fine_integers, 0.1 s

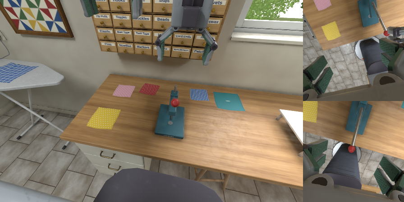R 470 1 467, 0 0 -100, 0 -100 0, 112. L 471 191 567, 0 0 -100, 0 -100 0, 112. Camera 107 18 638, 71 14 -69, 20 -98 0
47039,90,46696,31387,-78,-11,11198,47112,19076,56678,31396,23,-33,11200

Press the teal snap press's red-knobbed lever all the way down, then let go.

done
